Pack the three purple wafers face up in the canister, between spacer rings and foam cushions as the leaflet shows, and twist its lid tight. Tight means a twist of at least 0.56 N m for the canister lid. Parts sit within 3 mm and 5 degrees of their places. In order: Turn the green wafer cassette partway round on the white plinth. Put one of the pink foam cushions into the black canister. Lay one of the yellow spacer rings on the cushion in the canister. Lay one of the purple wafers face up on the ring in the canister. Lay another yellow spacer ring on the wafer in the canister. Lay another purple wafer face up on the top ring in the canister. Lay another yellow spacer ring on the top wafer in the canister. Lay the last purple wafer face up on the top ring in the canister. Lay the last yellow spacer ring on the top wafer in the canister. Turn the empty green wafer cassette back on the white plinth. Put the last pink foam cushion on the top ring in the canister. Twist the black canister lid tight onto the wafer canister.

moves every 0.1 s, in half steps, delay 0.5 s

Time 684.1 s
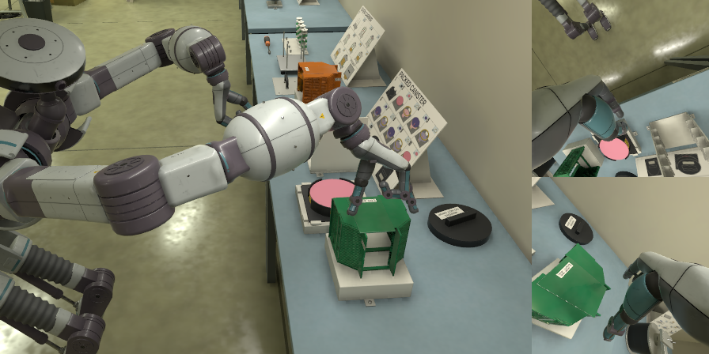C534 R566671473502594465600500505082t522489653i522627654m509554592e443631427 L487681600584554506551417523003t521459653i524425655m509446593e407656693

L475478542
L486486525
L494494511501500499500
L497496508
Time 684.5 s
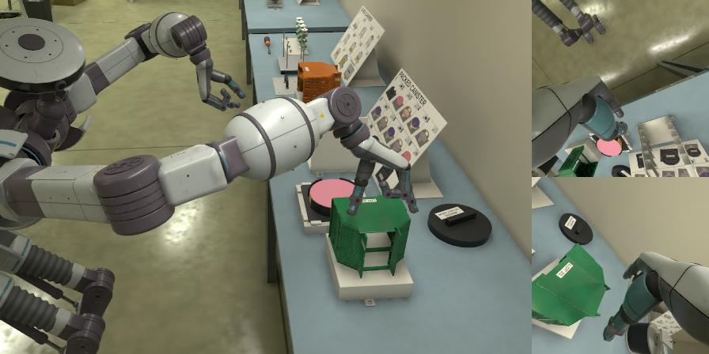C534 R566671473502594465600500505082t522489653i522627654m509554592e443630427 L476671618587549505547415522003t521459653i524425655m509446593e387656704

hold
hold
hold
R500500500
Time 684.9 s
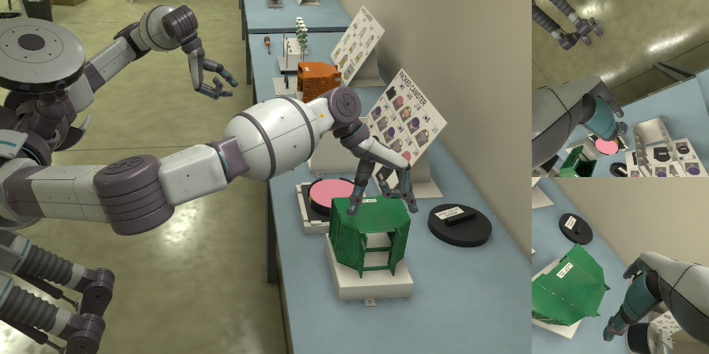C534 R566671473502594465600500505082t522489653i522627654m509554592e443630427 L472667624588548505546414521003t521459653i524425655m509446593e380657707

hold
Ri501500500m499500506
Rt500499500i504501500m498506527
Rt500498500i506503500m497533552
Ri506503500m498563553
Rt500498500m499566532
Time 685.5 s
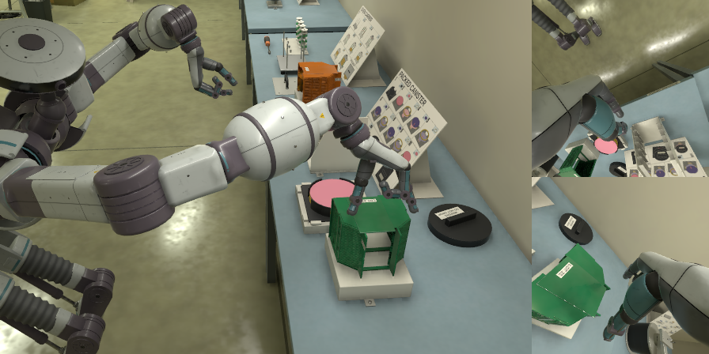C534 R566671473502594465600500505082t522489653i522627654m509554592e443630427 L472667624588548505546414521003t521459653i524425655m509446593e379657707

Ri502500500m499543509
Rm500520500
hold
hold
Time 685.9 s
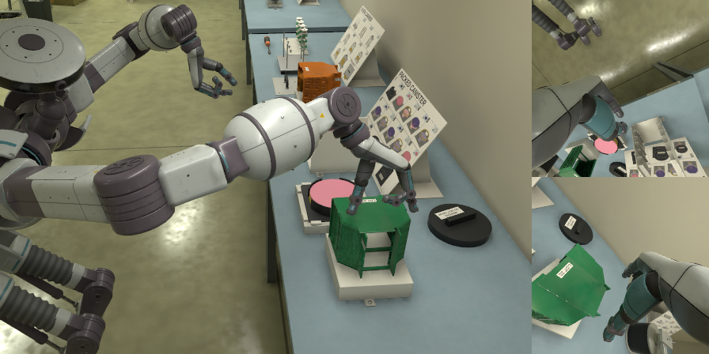C534 R566671473502594465600500505099t522488652i528630653m506584646e443630427 L472667625588548505546414521003t521459653i524425655m509446593e379657707

hold
hold
hold
R497500506501494501500t500509502i500493501m500496500
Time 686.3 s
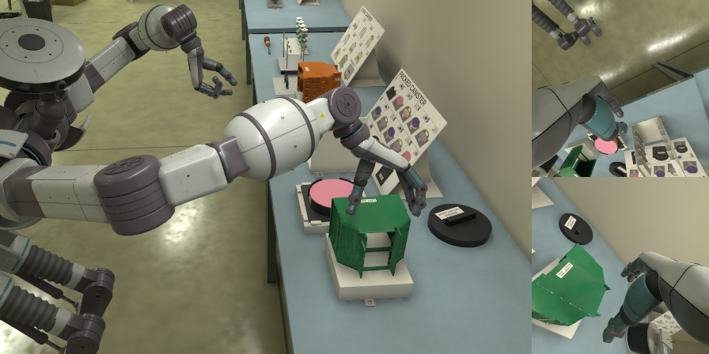C534 R566671473502594465600500505119t522486652i530629654m506630655e443630427 L472667624588548505546414521003t521459653i524425655m509446593e379657707

R494502514503488503500t500512502i500490501m500493500
R492502525504480504500t500514501i500488501m500490500
R489504534508472506500t500512500i500490500m500490500
R489504540508466506500t499510500i500490500m500489500
R487506538510466507500t499509500i500489500m500489500e499514490
R487504538510466507500t500510500i500489500m500489500e499510493
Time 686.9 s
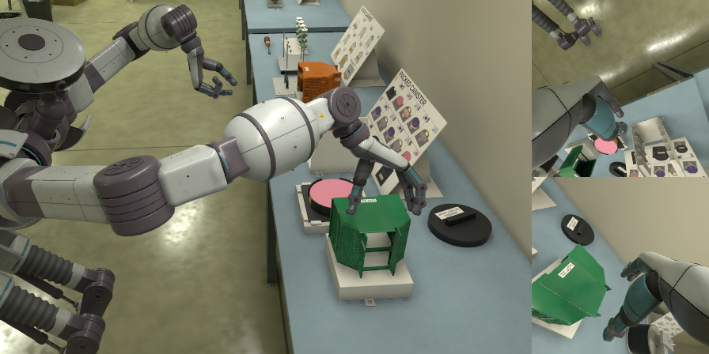C534 R565671474503594466600501510111t522493653i530622655m506627655e443631426 L472667625588548505546414521003t521459653i524425655m509446593e379657707

R487504538510466507500t500510500i500489500m500489500
R487504541510466507500t500509500i500489500m500489500
R487506541510466507500t500509500i500489500m500489500
R489506540510466507500t500508500i500489500m500489500
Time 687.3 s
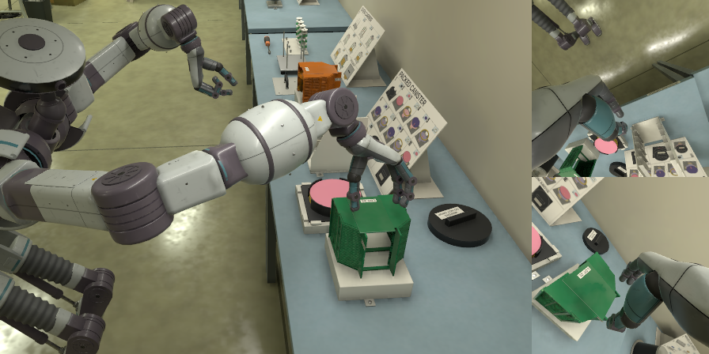C534 R563672482506596471595504532083t521507654i530609655m506613655e442634424 L472667624588548505546414521003t521459653i524425655m509446593e379657707

R489504540510466507500t500508500i500495500m500489500
R489506540511466508500t500509500i500495500m500494500e511514511
R489506540510466507500t500503500i500497500m500494500e514516514
R487504541508468508500t500504500
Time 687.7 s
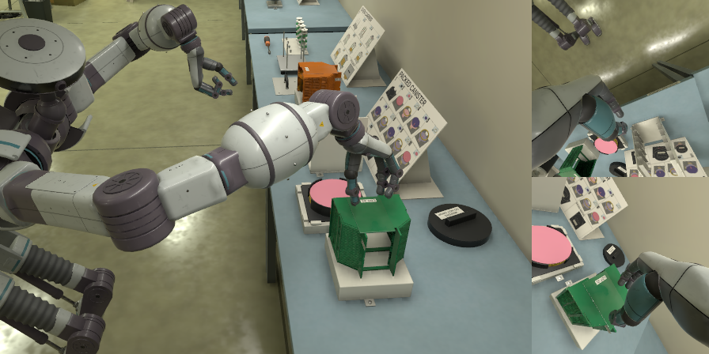C534 R560673491507597479584505555058t521519654i530595655m506599655e443637423 L472667624588548505546414521003t521459653i524425655m509446593e379657707

R489506540508468508500t500503499i500497499m500497499
R490506541510466507500t500502500i500499500m500499500
R489506540510466507500
R489506540508466508500
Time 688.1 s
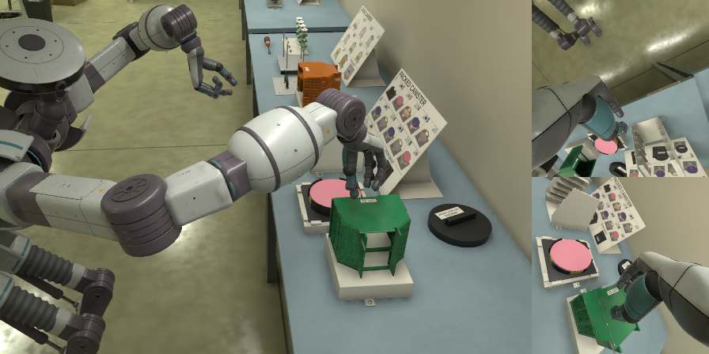C534 R558674500507599487567505574039t521528654i529587655m506589655e446641425 L472667624588548505546414521003t521459653i524425655m509446593e379657707

R490504538508468508500
R493504530507476507500e517510531
R494502520504484504500e508500520 L500500500
hold
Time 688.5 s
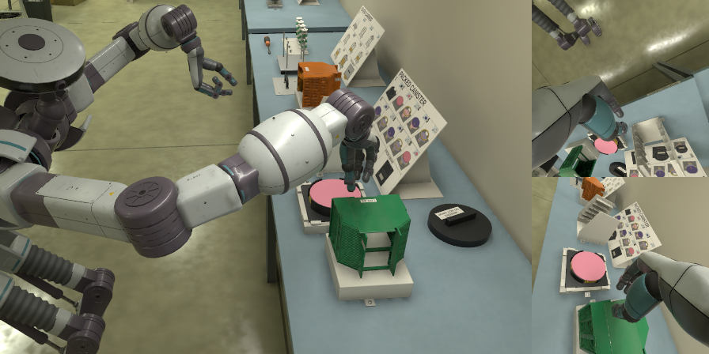C534 R555675509504600495547503588035t521530653i529585655m506586655e450646431 L472667624588548505546414521003t521459653i524425655m509446593e379657707

R499502501
hold
hold
hold
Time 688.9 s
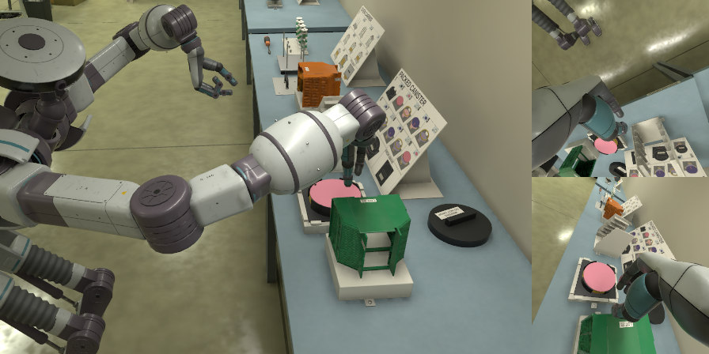C534 R553676515500600500529500596035t521530654i529585655m506586655e454648437 L472667625588548505546414521003t521459653i524425655m509446593e379657707

Re496484499
Re490462499
R500498500e489454500 Le497494500
Re492458503
Re489456503
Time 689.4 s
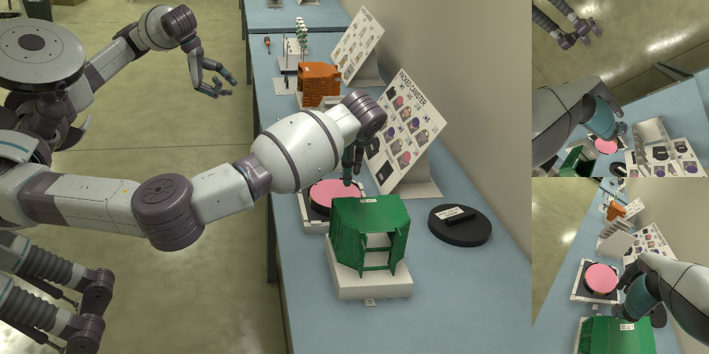C534 R553676516500600500529500596035t521530654i529585655m506586655e454648437 L472667624588548505546414521003t521459653i524425655m509446593e379657707

Re489456506
Re487454507
Re490458510
Re490458513
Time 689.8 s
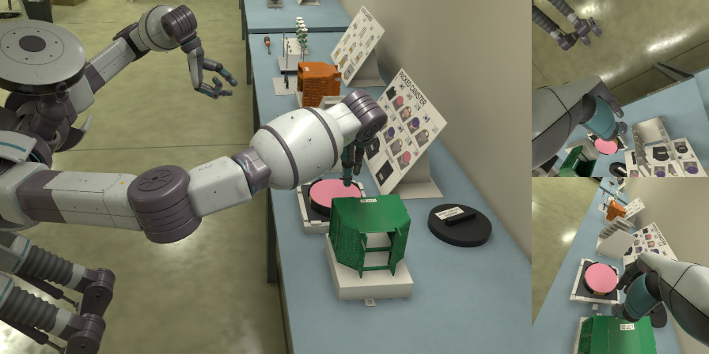C534 R553676516500600500529500596035t521530654i529585655m506586655e452640437 L472667625588548505546414521003t521459653i524425655m509446593e379656707

R499500501e490456516
Re490464513
hold
hold
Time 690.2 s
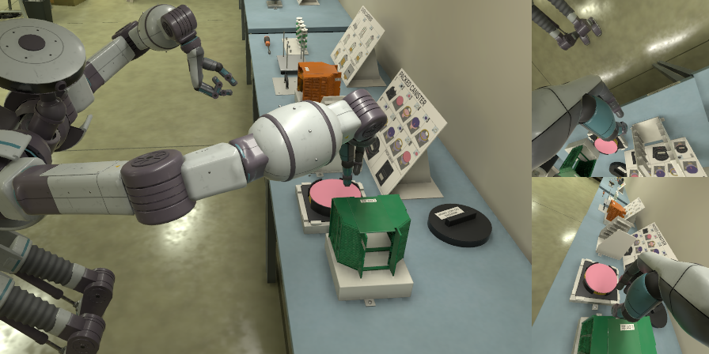C534 R553676516500600500529500596035t521530654i529585655m506586655e450631439 L472667624588548505546414521003t521459653i524425655m509446593e379656707

hold
hold
hold
B502501500
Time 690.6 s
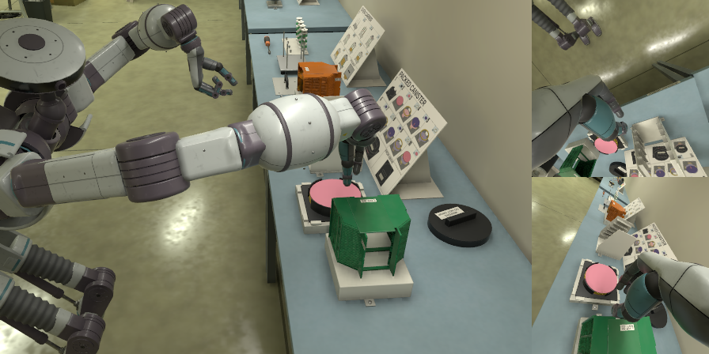C534 R553676516500600500529500596035t521530654i529585655m506586655e449624442 L472667625588548505546414521003t521459653i524425655m509446593e379656707

B508501500
B518502500
B530503500
B541504500
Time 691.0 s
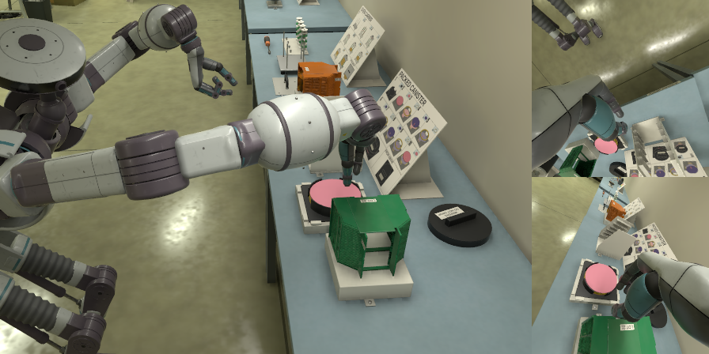C534 R553676516500600500529500596035t521530654i529585655m506586655e449624442 L472667624588548505546414521003t521459653i524425655m509446593e379656707

B550505500
B557505500
B562506500
B566507500
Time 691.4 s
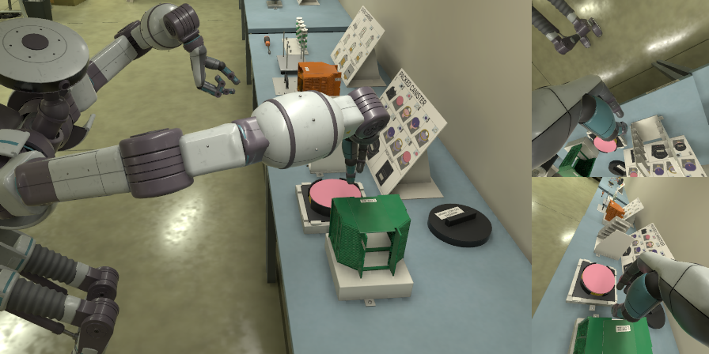C534 R559675517501600500529500596035t521530654i529585655m506586655e455624443 L477666626588547505545413521003t521459653i524425655m509446593e385656708

B568507500
B569507500
B567506501
B564506500
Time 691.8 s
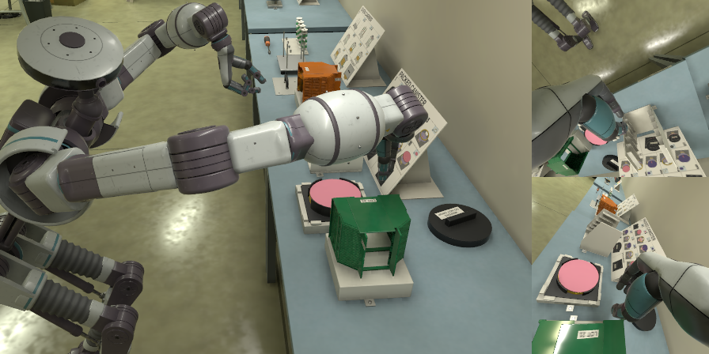C534 R583676521500600500529500596035t521530654i529585655m506586655e478624447 L501667630588548505546414521003t521459653i524425655m509446593e408656712

B558506500
B551505500
B543504500
B534503500
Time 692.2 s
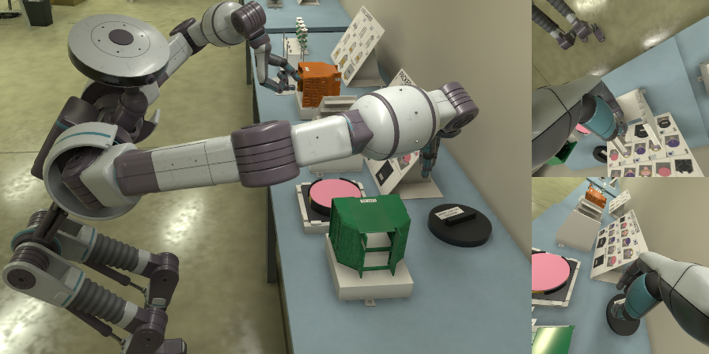C534 R612676526500600500529500596035t521530654i529585655m506586655e507624452 L530667635588548505546414521003t521459653i524425655m509446593e437656717

B523502500
B512501500
hold
hold
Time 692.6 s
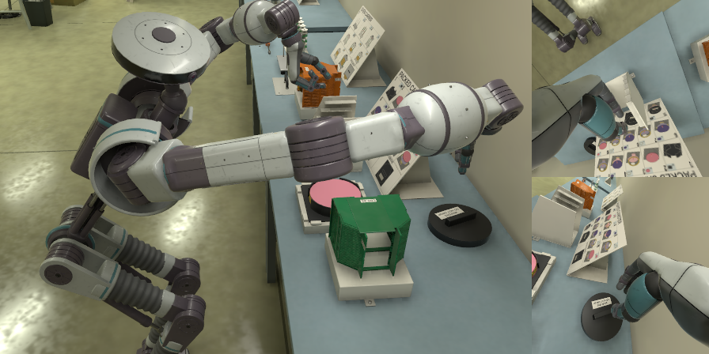C534 R634677530500600500529500596035t521530654i529585655m506586655e529624456 L553667639588548505546414521003t521459653i524425655m509446593e459656721

hold
hold
hold
R503512500500494500500 B500500500
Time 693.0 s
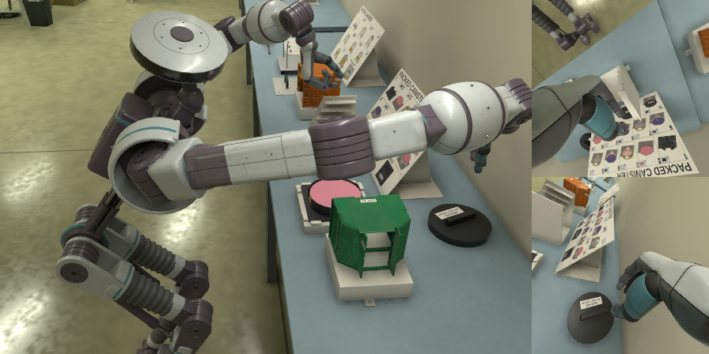C534 R641677531500600500529500596035t521530654i529585655m506586655e536624457 L559667640588548505546414521003t521459653i524425655m509446593e466656722

R500524500500486500500e516534501
R497542500500476500500e525558503
R500558500500466500500e530574510
R504568499500462500500
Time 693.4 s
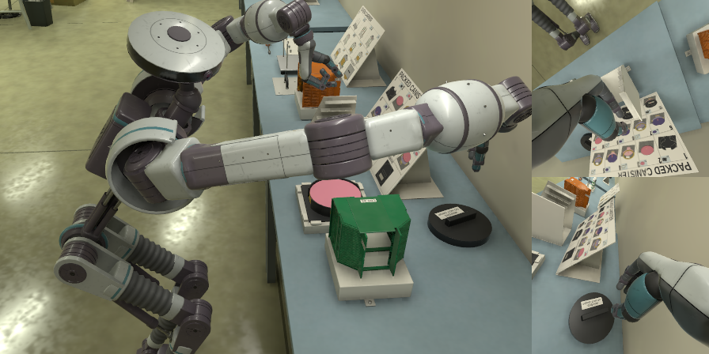C534 R640676531500600500529500596035t521530654i529585655m506586655e535624457 L558667640588548505546414521003t521459653i524425655m509446593e465656722

R503568500500462503500e531570531
R500564500499462501500e530568535
R499564501500462500500e530558541
R499566501500462500500e527546549
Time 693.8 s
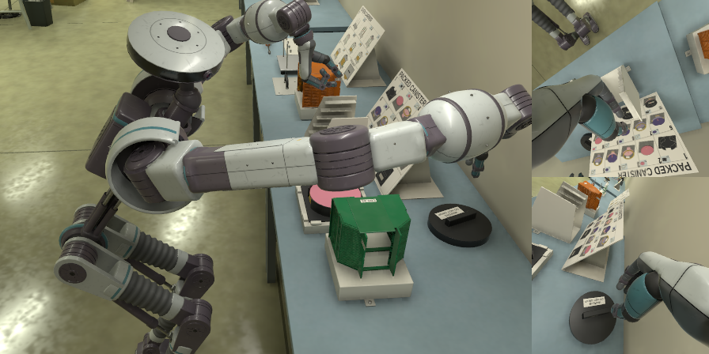C534 R639684531501600500512500599035t521530654i529585655m506586655e539635457 L558667639588548505546414521003t521459653i524425655m509446593e465656722

R501562501499462501500e524540555 Le500500500
R500558500499468501500e521536552
R500564500499476501500e517540540
R503556500500488500500e508528520
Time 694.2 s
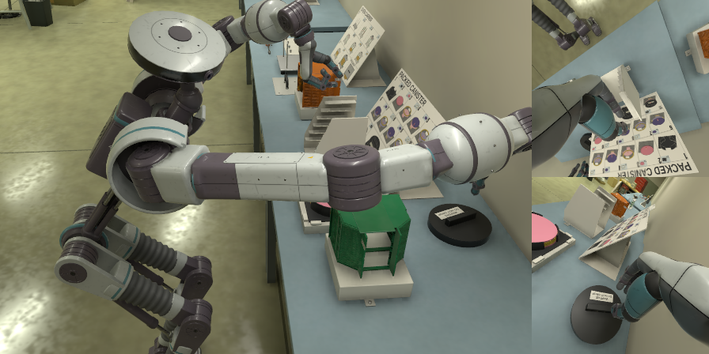C534 R640698531500600500484500599035t521530654i529585655m506586655e546649464 L558667639588548505546414521003t521459653i524425655m509446593e465656722

R499568501t500503500i500498500m500498500e506532508
R499558499t500506500i500494500m500494500
R500542500
R500524500t500506500i500494500m500494500
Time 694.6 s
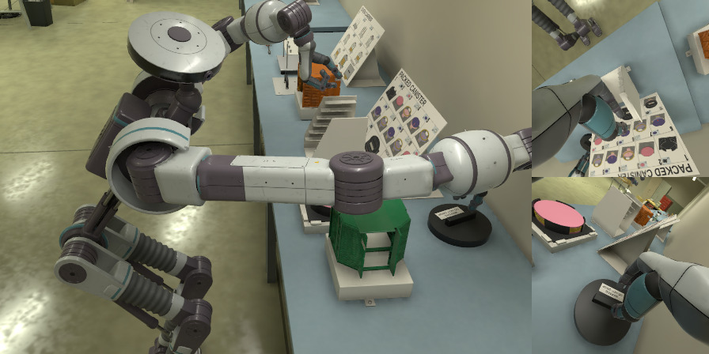C534 R640711531500600501462499592035t521530654i529585655m506586655e550657473 L558667640588548505546414521003t521459653i524425655m509446593e465656722

R500510500t500505500i500494500m500494500
R500506500t500506500i500494500m500494500
Rt500507500i500497500m500497500
Rt500508499i500499499m500500499
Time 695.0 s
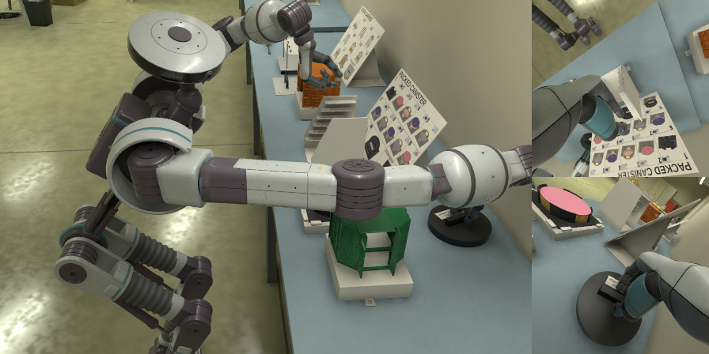C534 R640723531500600500460500592026t521535654i529581655m506581655e550663474 L558667639588548505546414521003t521459653i524425655m509446593e465656722

R501506499500500500500t500509499
Rt500509498
Rt500509499
Rt501508498i500495499m500497499
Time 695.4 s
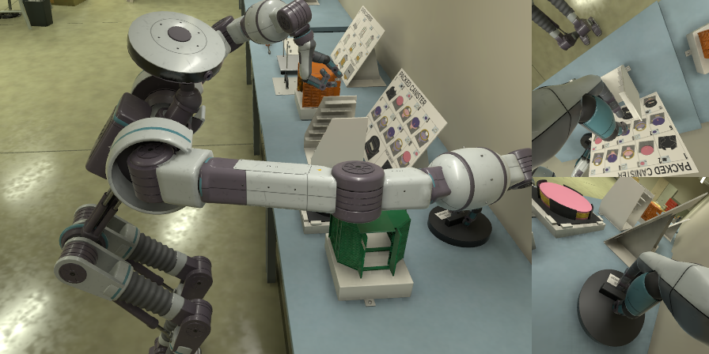C534 R640723531500600500460500592018t521538654i529576655m506576655e550663474 L558667640588548505546414521003t521459653i524425655m509446593e465656722

Rt502519494i500488497m500493498
Rt503528489i500481494m500490496
Rt503531487i500480492m501489495
R500502500t503531487
R500488500m501489496
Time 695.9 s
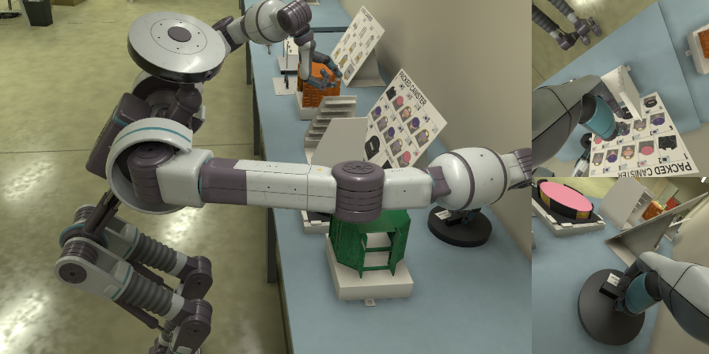C534 R640723531500600499460501592014t521543654i530577655m506577655e550663474 L558667639588548505546414521003t521459653i524425655m509446593e465656722

R500470500500498500500
R500448500
R499436501500498500500
R499434501501498501500e499464513
R500434500501496501500
R500434500
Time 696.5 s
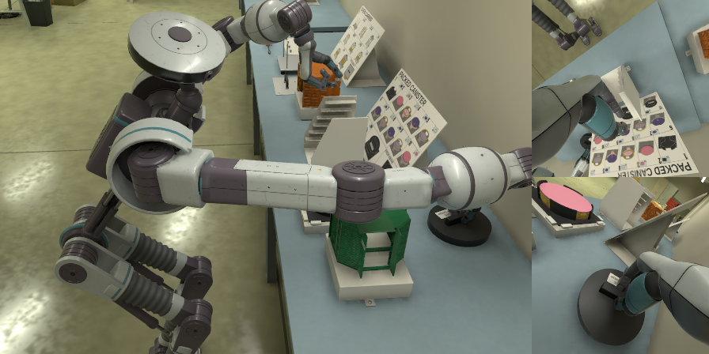C534 R640721531500600499460501592012t521544654i531576654m506577655e550662474 L558667639588548505546414521003t521459653i524425655m509446593e465656722

R493436501500496500500
R477434503500490500500
R459432501500482500500e489460480
R441426503500474500500e483454466
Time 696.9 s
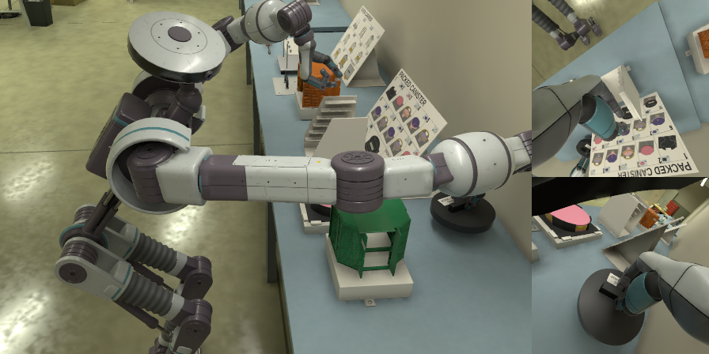C534 R640707531500600500458500591012t521544654i531575654m506577655e550655476 L558667639588548505546414521003t521459653i524425655m509446593e465656722

R426424503500468500500e477454458
R418426506499466501500e476458459
R414432507500466503500e479464462
R409442511500464503500e477466463
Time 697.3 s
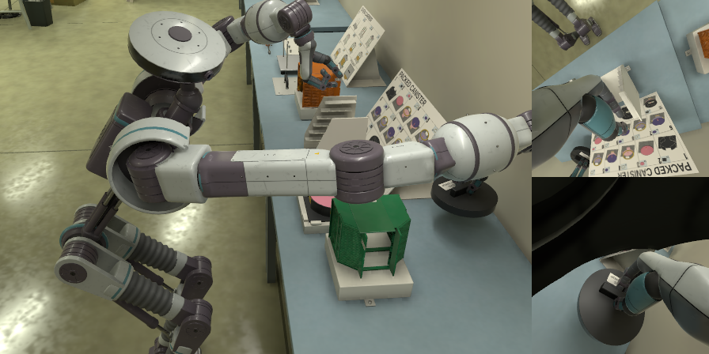C534 R635694531500600500452500587012t521544654i531575654m506577655e549649474 L558667639588548505546414521003t521459653i524425655m509446593e465656722

R405456513500464503500e480476463
R400472518500464503500e480484463
R395486523501462504500t504531488e483492466
R394496524501462504500e484492470
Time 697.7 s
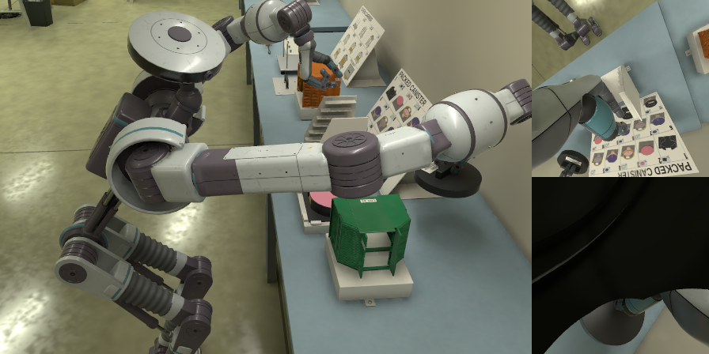C534 R619679532501600500432501574012t521544654i531575654m506577655e544639465 L558667639588548505546414521003t521459653i524425655m509446593e465656722

R394506527500462503500e489496477
R398522528500462503500e493506482
R404536531500462503500e499516487
R412554531501466504500e504524493
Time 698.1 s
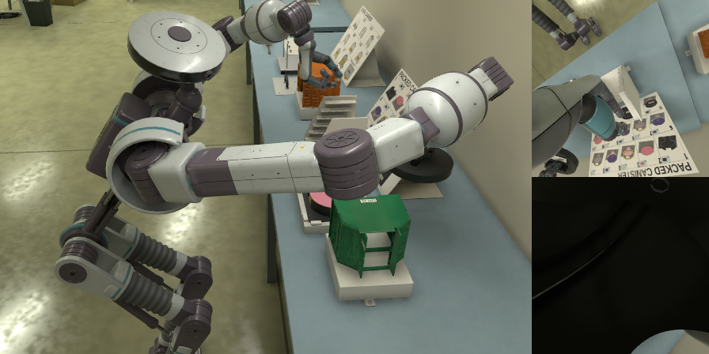C534 R598672536501600500415501553012t521544654i531575654m506577655e539635457 L558667639588548505546414521003t521459653i524425655m509446593e465656722

R421570531501470504500e507524499
R428578530500472503500
R431578530500472503500
R438572528500474503500e514534511
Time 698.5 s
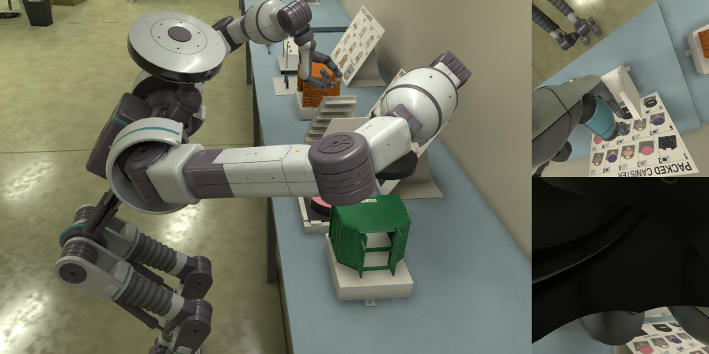C534 R577676542502600499404502528012t522544654i531575654m506577655e537635452 L558667640588548505546414521003t521459653i524425655m509446593e465656722

R451558524501478501500e511520514
R466540514501486501500
R479522510501492501500
R487512504
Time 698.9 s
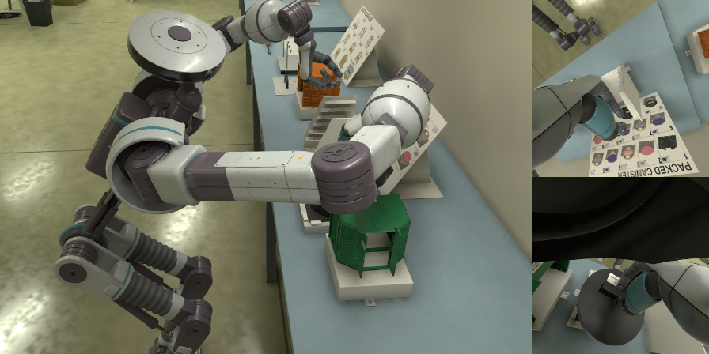C534 R561691548501600499400501507012t522544654i531575654m506577655e539641453 L558667639588548505546414521003t521459653i524425655m509446593e465656722

R494506503500498500500
R499504501500498500500
hold
hold
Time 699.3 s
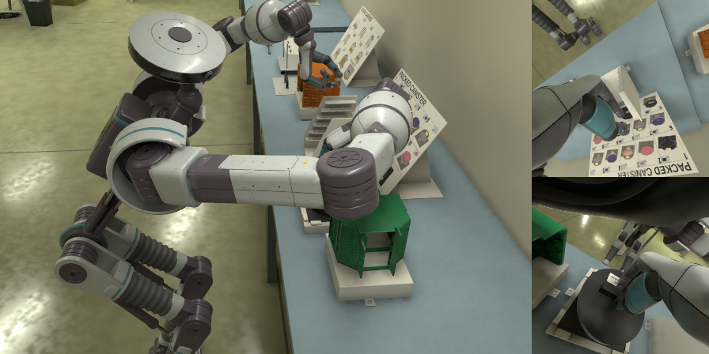C534 R553701552500600500400500495012t522544654i531575654m506577655e541645455 L558667640588548505546414521003t521459653i524425655m509446593e465656722

hold
hold
hold
R499498499
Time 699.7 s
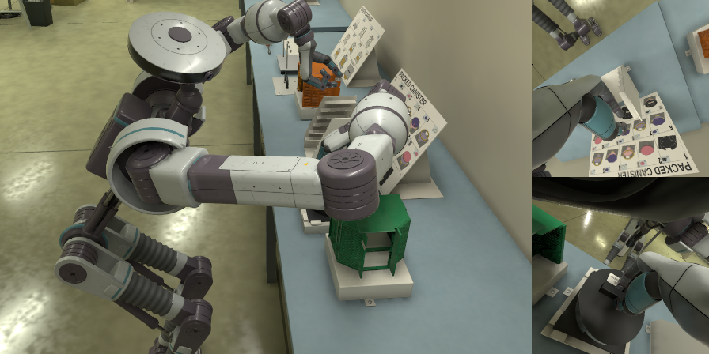C534 R552702552500600500400500494012t522544654i531575654m506577655e541645455 L558667640588548505546414521003t521459653i524425655m509446593e465656722

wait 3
R501512499500502500500
R500526497501502499500
R500536497501502499500e500512494
R500536500
R499530501
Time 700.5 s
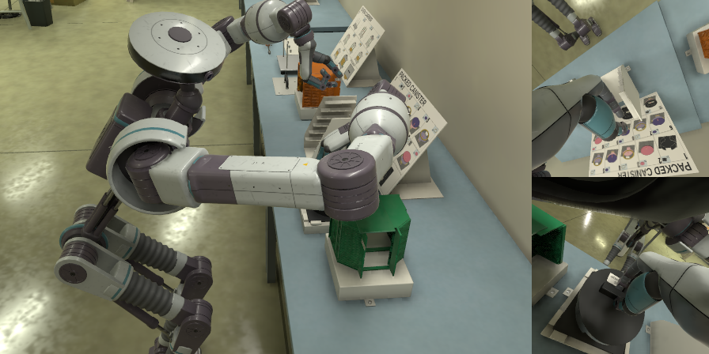C534 R552702552500600500400500494012t522544654i531575654m506577655e541645455 L558667639588548505546414521003t521459653i524425655m509446593e465656722

R499524501
R500510500500508500500
R501506499500520500500t505530488i498480493m500488495
R501506499500536500500e486500472
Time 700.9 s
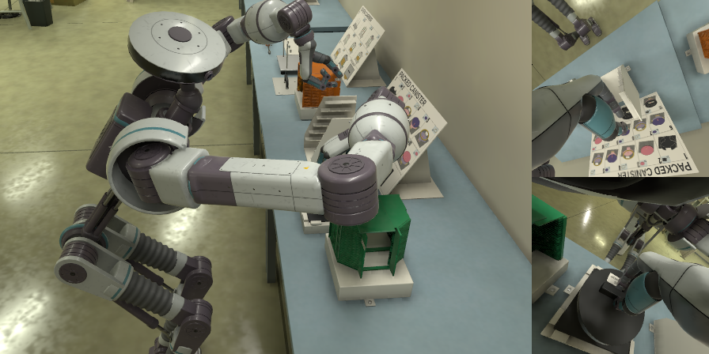C534 R553708552501600500400501495012t522544654i531575654m506576655e541648454 L558667639588548505546414521003t521459653i524425655m509446593e465656722

R501506499500550500500
R503506500500566500500e470498445
R503506500501576501500
R501506499501582501500e456496431
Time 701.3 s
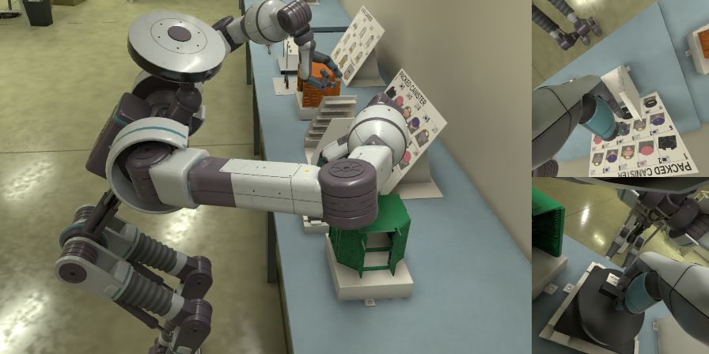C534 R552711552501600500400501501012t521544654i530575654m506577655e541650452 L558667640588548505546414521003t521459653i524425655m509446593e465656722

R501506499501582501500e450490428
R501506499501582501500
R503506497503582500500e445482434
R503506497501584499500
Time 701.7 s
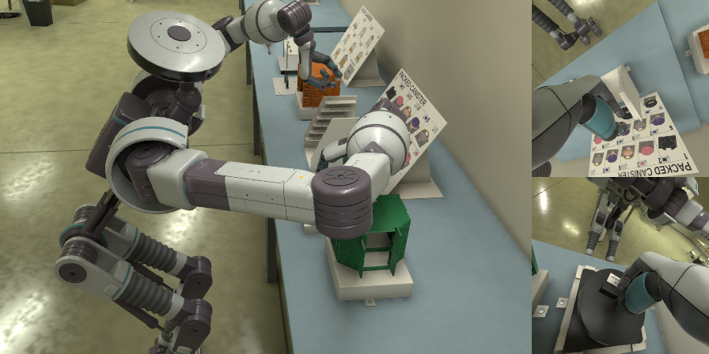C534 R552711552502600499410502544012t521544654i529575654m506576655e536649442 L558667639588548505546414521003t521459653i524425655m509446593e465656722

R501506499501582499500e445464448
R503506497503578500500
R503506497501574499500e456452473
R501506499501568499500
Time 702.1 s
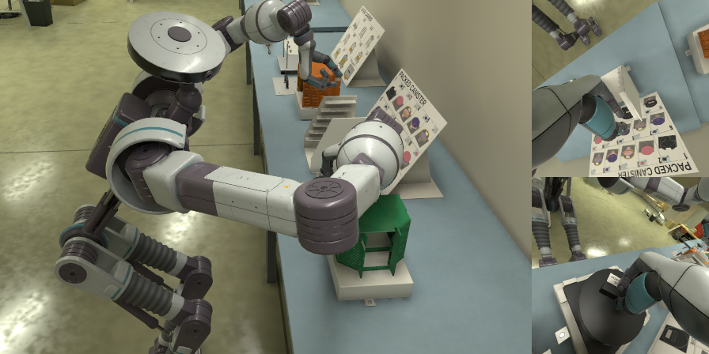C534 R552711551501600498449502586012t521544654i529575655m506576654e526646429 L558667639588548505546414521003t521459653i524425655m509446593e465656722

R501506499501564499500
R503506497500560500500e483478494
R503506497500560500500e496514490
R503506497500562500500e507544487
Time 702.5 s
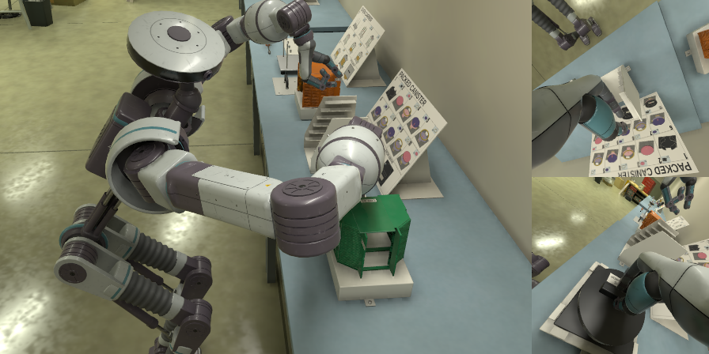C534 R552711551500600498503502600012t521544654i529575655m506576654e516637422 L558667639588548505546414521003t521459653i524425655m509446593e465656722

R501508496499566499500e520560494
R500508497499574499500e533562510
R501508499499582499500e542532531
R501506499499584499500e548498551
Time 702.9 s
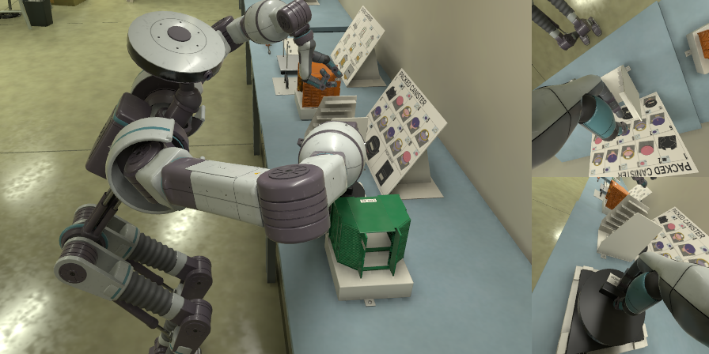C534 R552711551499600499545501589012t521544654i529575655m506576654e512633420 L558667640588548505546414521003t521459653i524425655m509446593e465656722

R501506499497582500500
R501506499497582500500e557470582
R501506496497582500500
R500506494497580500500t510531488i500484494m500485494e551468593
